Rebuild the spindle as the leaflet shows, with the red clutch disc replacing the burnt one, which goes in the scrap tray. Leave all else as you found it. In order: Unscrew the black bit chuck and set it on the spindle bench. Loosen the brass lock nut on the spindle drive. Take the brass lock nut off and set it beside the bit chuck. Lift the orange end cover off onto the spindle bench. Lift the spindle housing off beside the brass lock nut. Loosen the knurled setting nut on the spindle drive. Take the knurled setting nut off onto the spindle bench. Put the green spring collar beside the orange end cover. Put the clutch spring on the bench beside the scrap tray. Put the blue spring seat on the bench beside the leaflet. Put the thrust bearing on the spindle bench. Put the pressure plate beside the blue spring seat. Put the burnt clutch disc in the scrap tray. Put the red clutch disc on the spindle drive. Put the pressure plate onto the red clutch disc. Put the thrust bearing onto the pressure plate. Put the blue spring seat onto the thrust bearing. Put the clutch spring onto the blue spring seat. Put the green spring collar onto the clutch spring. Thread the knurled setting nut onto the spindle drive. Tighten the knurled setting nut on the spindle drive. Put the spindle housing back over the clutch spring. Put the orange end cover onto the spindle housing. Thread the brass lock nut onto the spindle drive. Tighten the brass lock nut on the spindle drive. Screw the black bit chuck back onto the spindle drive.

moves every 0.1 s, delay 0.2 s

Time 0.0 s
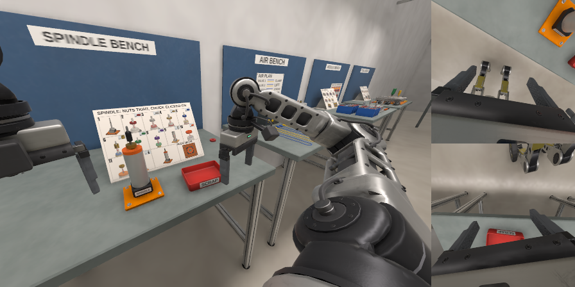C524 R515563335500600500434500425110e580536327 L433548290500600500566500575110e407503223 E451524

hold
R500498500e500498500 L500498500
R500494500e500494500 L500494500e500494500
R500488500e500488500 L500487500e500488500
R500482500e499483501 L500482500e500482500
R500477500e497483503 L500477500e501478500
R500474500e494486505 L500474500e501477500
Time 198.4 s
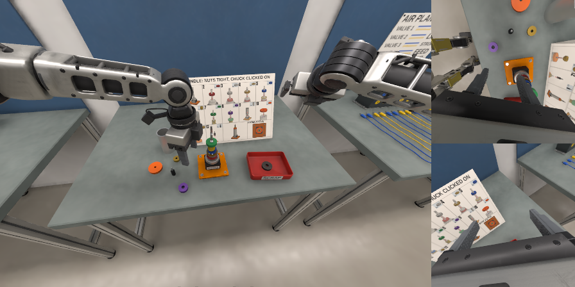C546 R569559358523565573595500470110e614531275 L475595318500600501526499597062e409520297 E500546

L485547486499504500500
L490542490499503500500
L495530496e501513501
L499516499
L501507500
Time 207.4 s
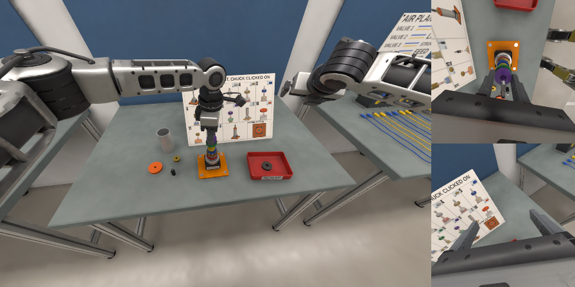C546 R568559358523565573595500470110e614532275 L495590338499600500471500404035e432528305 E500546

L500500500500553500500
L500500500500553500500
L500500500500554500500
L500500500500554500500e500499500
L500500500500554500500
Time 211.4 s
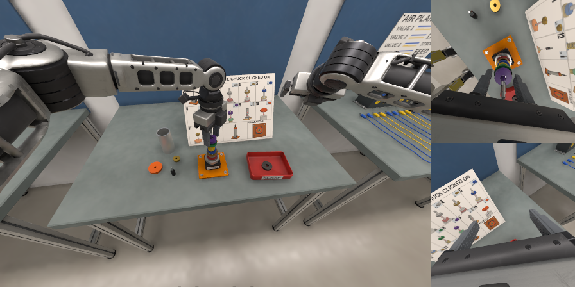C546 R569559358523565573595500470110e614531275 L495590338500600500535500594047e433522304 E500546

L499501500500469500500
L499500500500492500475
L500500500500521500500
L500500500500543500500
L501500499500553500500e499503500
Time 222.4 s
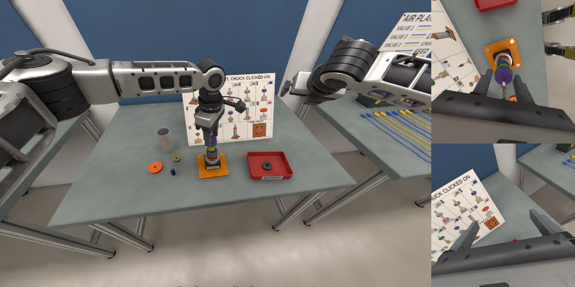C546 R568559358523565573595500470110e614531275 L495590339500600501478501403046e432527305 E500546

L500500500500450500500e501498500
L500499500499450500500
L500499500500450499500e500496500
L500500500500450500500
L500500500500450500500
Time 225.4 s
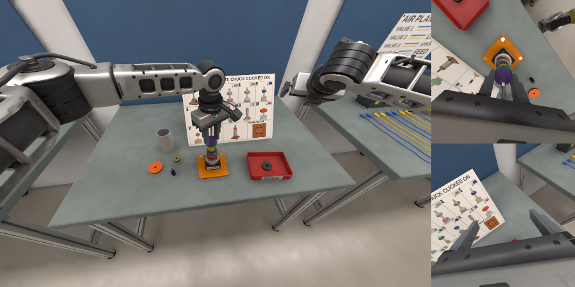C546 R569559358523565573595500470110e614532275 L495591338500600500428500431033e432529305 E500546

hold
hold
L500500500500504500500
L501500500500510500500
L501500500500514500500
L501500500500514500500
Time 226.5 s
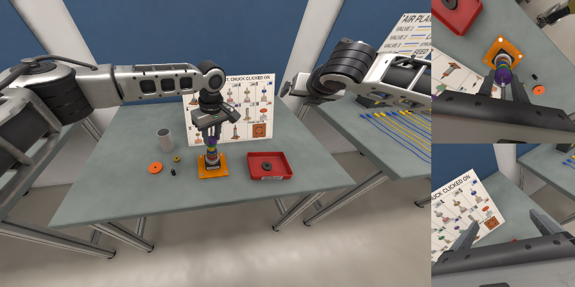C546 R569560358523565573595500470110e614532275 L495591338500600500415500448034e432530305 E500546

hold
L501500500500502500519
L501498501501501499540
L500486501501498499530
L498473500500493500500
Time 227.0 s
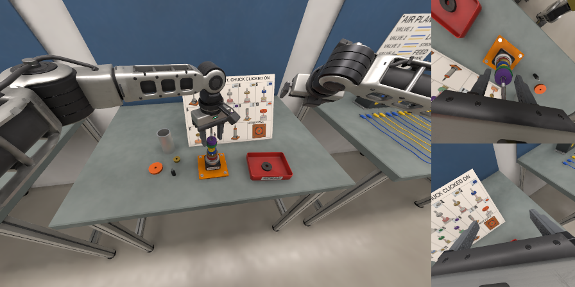C546 R569560358523565573595500470110e614532275 L495591338500600500414500449074e432530305 E500546

L498462499499488500500
L497457500500485500500e500477498
L488463506500485500500e494478496
L476475512500485500500
L462491518500483500500
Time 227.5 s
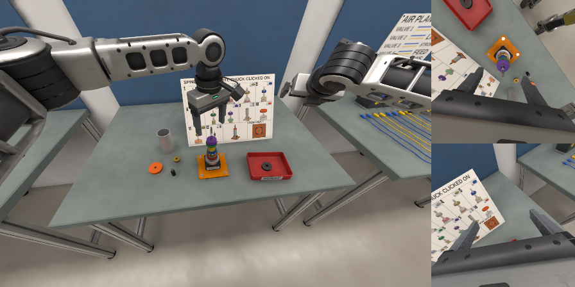C546 R569560358523565573595500470110e614532275 L493572339501600501427501432082e430520303 E500546

L454504521499481500500
L451514522499480500500
L451519522500480501500e477507493
L452522522500480501500
L453524521500480500500
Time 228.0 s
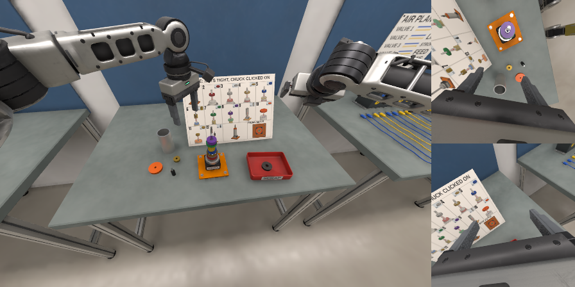C546 R569559358523565573595500470110e614532275 L469574350500600500455500411082e417521300 E500546

L455530521501480500500
L458533520501480500500
L468535515500482500500
L479535510500485501500e500514501
L490527505500491501500
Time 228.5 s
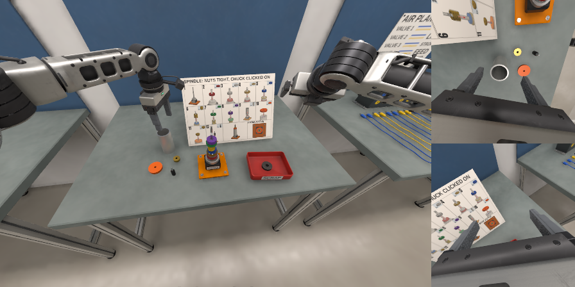C546 R569559358523565573595500470110e614531275 L447590361501600500491500400082e411530298 E500546

L498515501
L500508499
L500504499
hold
hold
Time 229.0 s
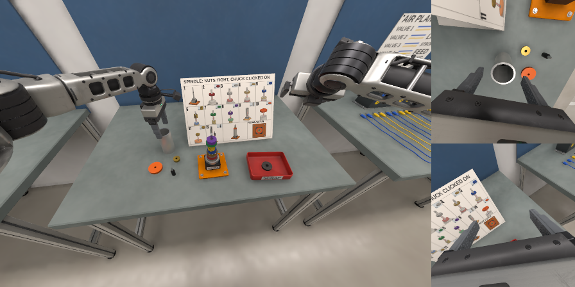C546 R569559358523565573595500470110e614532275 L444599362500600500499500400082e411533298 E500546

hold
L500513500
L500524500
L500520499
L500507500
L500501500
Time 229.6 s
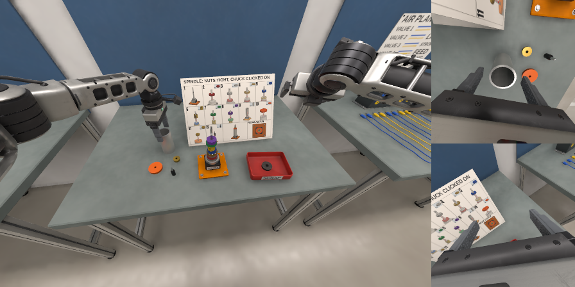C546 R569559358523565573595500470110e614532275 L444605361500600500499500400082e412537298 E500546

hold
L500500500500500500461
hold
hold
hold
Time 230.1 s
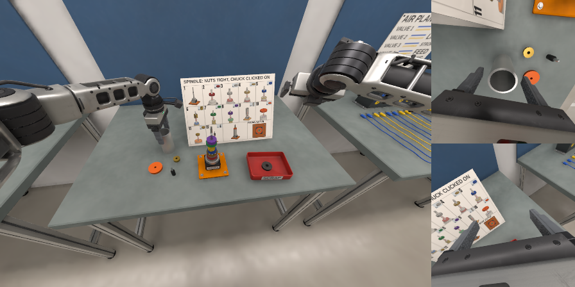C546 R569559358523565573595500470110e614532275 L444606362500600500498500400058e412537298 E500546

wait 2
L500494500
L502486499500499500500
L508472497500496500500
L515460494500493500500e498479501
L522455492500492500500e501474499
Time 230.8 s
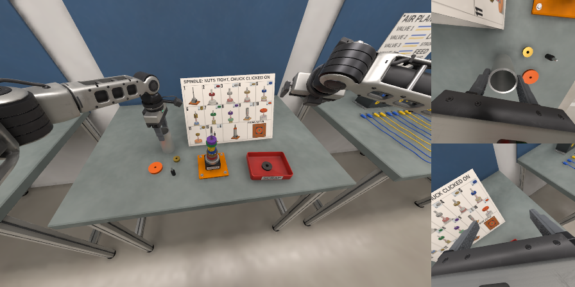C546 R569559358523565573595500470110e614532275 L444602361500600500500500400055e411535298 E500546

L526456489500492500500
L528458487500492500500
L529459487500492500500
L531461485500492500500
L532461485500492500500
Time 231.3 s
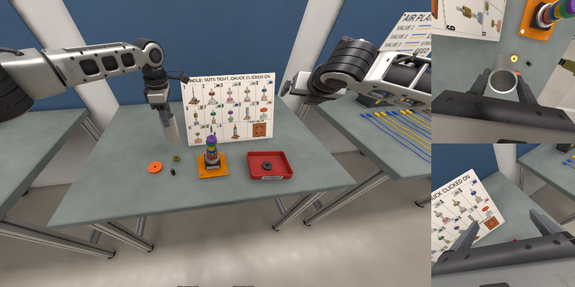C546 R569559358523565573595500470110e614531275 L457578356500600501515501401055e413522299 E500546

L532462484500492500500
L534463483499492499500e518478502
L535465483500492500500
L537467483500492500500
L538471482500492500500
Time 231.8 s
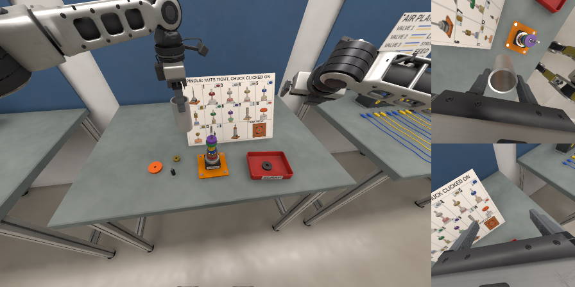C546 R569559358523565573595500470110e614531275 L475559347500600500530500405055e422512300 E500546

L537476483500493500500
L530490487500494499500
L520506492500495499500
L509524496500495500500e503507503
L502535499500495500500e497513504
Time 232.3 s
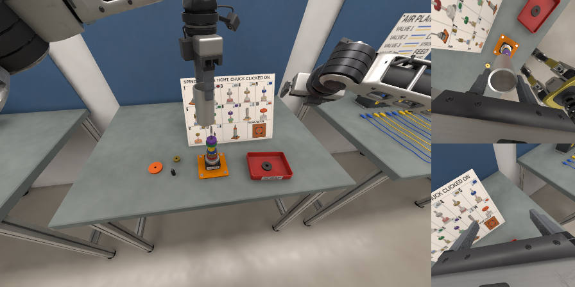C546 R568559358523565573595500470110e614532275 L493548339500600501543500410055e433507301 E500546

L500534500500496500500e496514504
L501525500500497500500e498511503
L501514500e499505501
L500506500
hold
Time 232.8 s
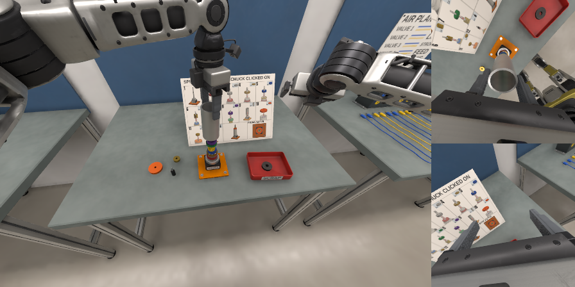C546 R569559358523565573595500470110e614532275 L495563338500600501549501413055e433513302 E500546

L500500500
hold
hold
L501510500
L501521500
L501527501
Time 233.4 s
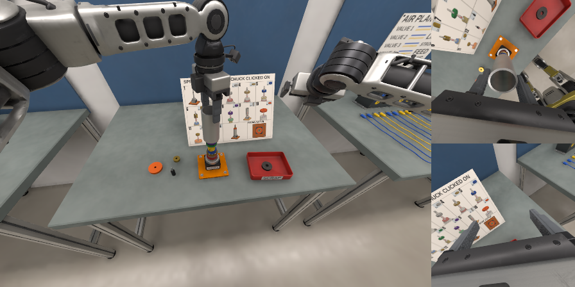C546 R569559358523565573595500470110e614532275 L495566338500600501549501413055e432514303 E500546

L500528501
L500529500
L500528500
L501525500
L501520499e501508501
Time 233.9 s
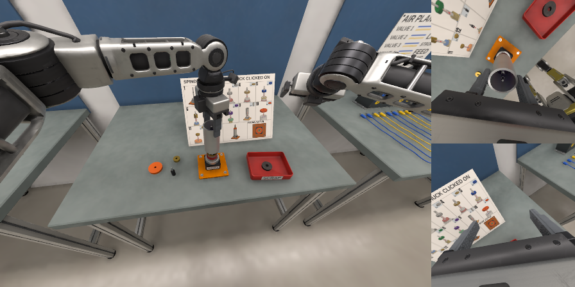C546 R569559358523565573595500470110e614532275 L495582339500600500549501413055e432522304 E500546

L501511499e500503500
hold
L500500500
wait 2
L500501500
L500503500
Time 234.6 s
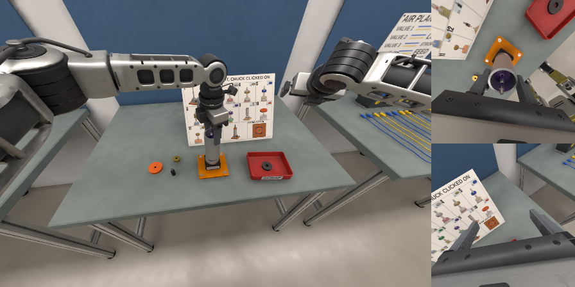C546 R569559358523565573595500470110e614531275 L496587338500600501549501413055e432524304 E500546

L499505500499500500500
L499505500
L500504499
L500503499
L501504499
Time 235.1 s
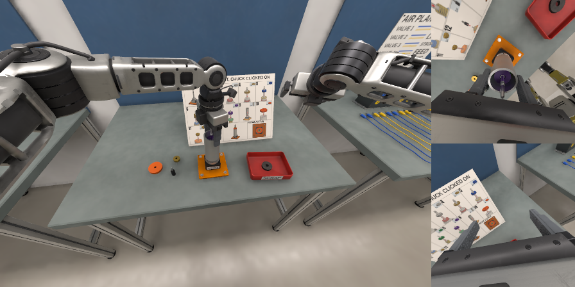C546 R569559358523565573595500470110e614531275 L495590338500600500549500413055e433526304 E500546

L501504500
hold
L501501499500500499500
hold
L500499500
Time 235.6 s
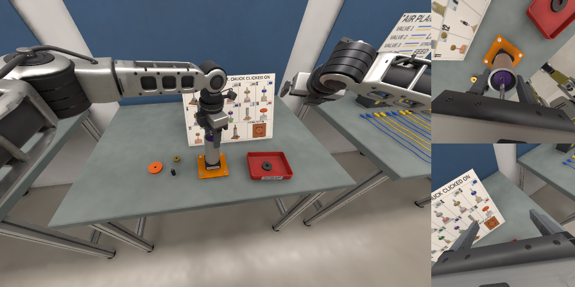C546 R569559358523565573595500470110e614531275 L495591338499600500549500413055e433526305 E500546

hold
hold
hold
L501499500500500500500
hold
L501500500500500500519
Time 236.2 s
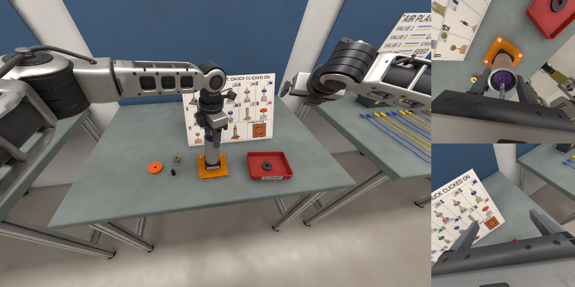C546 R569559358523565573595500470110e614531275 L495591338500600500549500413055e433527305 E500546

L500500499500500499500
L500495500500499499522
L499480501500497500500
L499466501500494500500
L499459501500492500500
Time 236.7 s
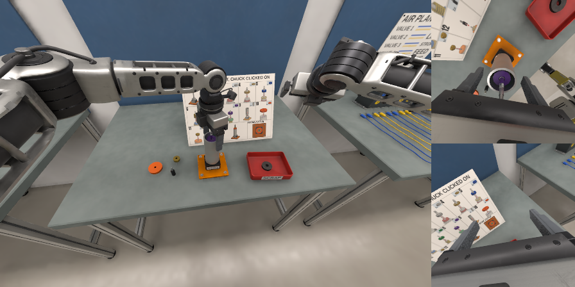C546 R569559358523565573595500470110e614531275 L496589338500600500550500413082e432525304 E500546

L496464500500492500500
L485481499500493500500
L472500498500493500500e474496494
L460515498500491500500e465503492
L454524498499489500500e460509489
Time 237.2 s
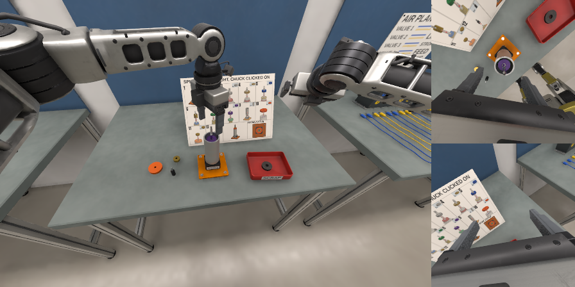C546 R568559358523565573595500470110e614531275 L491574338500600500561500421082e426518302 E500546

L452529496499489500500e460513487
L453530495500489500500e461512484
L452531495500489500500
L452532496500489500500
L454534497500489500500
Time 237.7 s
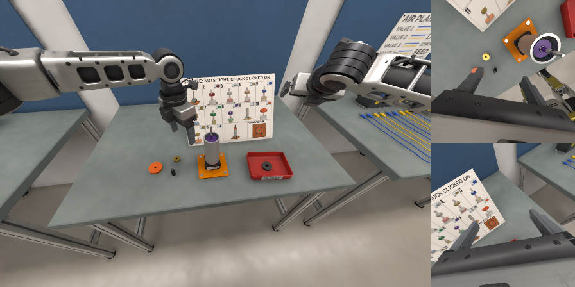C546 R569559358523565573595500470110e614532275 L466587336500600500576500435082e405524295 E500546

L456534498500489500500
L459535499500489500500
L463537499500489500500
L471538500500490501500e492512492
L481534501500492501500
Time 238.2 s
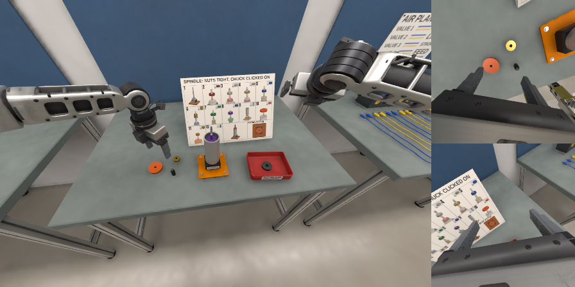C546 R569559358523565573595500470110e614531275 L442606335501600500588499452082e392534285 E500546

L491523501500496500500
L498514499
L500507499
L501504499
hold
